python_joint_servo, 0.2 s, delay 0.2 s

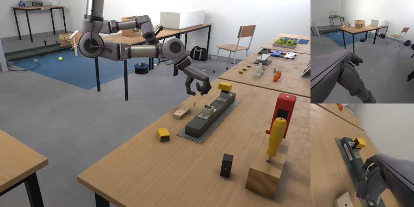R joints -17 6 107 -15 -54 18, 386 -354 74, 1 -17 -98, 97 -22 5, 9, tips 15 29 109, 22 63 110, 5 44 74, -11 40 66, -27 38 60. L joints -21 5 120 139 78 -58, 361 327 103, 60 13 -79, 25 -97 3, 96, tips 15 12 123, 26 -105 124, 5 -106 125, -16 -106 122, -40 -102 103. Torso joints 588. Base. Camera 39 -1236 475, 17 89 -43, 98 -18 2
right.servo_j([-0.296, 0.106, 1.860, -0.264, -0.939, 0.321])
right.gripper.move(0.009)
right.move_thumb(0.015, 0.029, 0.109)
right.move_index(0.022, 0.063, 0.110)
right.move_middle(0.005, 0.044, 0.074)
right.move_ring(-0.011, 0.040, 0.066)
right.move_little(-0.027, 0.038, 0.060)
left.servo_j([-0.373, 0.086, 2.091, 2.430, 1.363, -1.012])
left.gripper.move(0.096)
left.move_thumb(0.015, 0.012, 0.123)
left.move_index(0.026, -0.105, 0.124)
left.move_middle(0.005, -0.106, 0.125)
left.move_ring(-0.016, -0.106, 0.122)
left.move_little(-0.040, -0.102, 0.103)
torso.move(0.588)
base.move(0.000, 0.000, 0.000)

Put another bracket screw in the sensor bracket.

right.servo_j([-0.277, 0.011, 1.765, -0.175, -0.798, 0.027])
right.move_index(0.022, 0.062, 0.110)
right.move_little(-0.027, 0.038, 0.059)
left.servo_j([-0.374, 0.085, 2.092, 2.431, 1.361, -1.013])
